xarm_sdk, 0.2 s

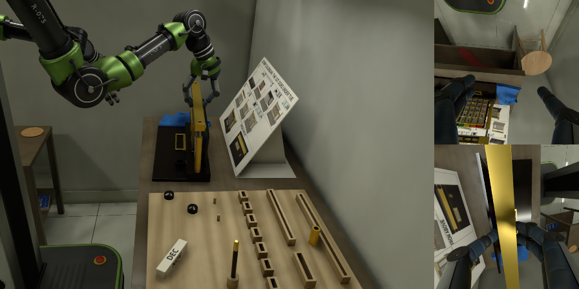R 507 58 989, -15 3 -99, -99 5 15, 22, tips 0 -20 145, 12 20 146, -12 20 146. L 233 290 921, 48 -1 -88, 1 100 -1, 105, tips 0 62 146, 12 -60 147, -12 -61 147. Base. Camera 386 -996 1423, 16 86 -48, 99 -14 7
right.set_servo_cartesian([507.5, 57.5, 989.1, 171.3, 1.3, -93.3])
right.set_gripper_position(151)
right.move_thumb(0.0, -19.8, 145.0)
right.move_index(11.5, 19.6, 146.1)
right.move_middle(-11.5, 19.8, 146.3)
left.set_servo_cartesian([233.2, 289.7, 921.4, -179.4, 28.4, 179.6])
left.set_gripper_position(707)
left.move_thumb(0.0, 61.6, 145.6)
left.move_index(11.5, -60.2, 146.6)
left.move_middle(-11.5, -60.6, 146.6)
base.move(0.0, 0.0, 0.0)

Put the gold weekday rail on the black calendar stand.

right.set_servo_cartesian([506.6, 58.2, 986.2, 171.2, 1.3, -93.3])
right.set_gripper_position(52)
right.move_thumb(0.0, 0.8, 136.8)
right.move_index(11.5, 2.4, 139.6)
right.move_middle(-11.5, 2.5, 139.7)
left.set_servo_cartesian([233.0, 289.8, 921.4, -179.5, 28.5, 179.5])
left.move_thumb(0.0, 61.7, 145.9)
left.move_index(11.5, -60.5, 146.5)
left.move_middle(-11.5, -60.4, 146.4)
base.move(0.0, 0.1, 0.0)
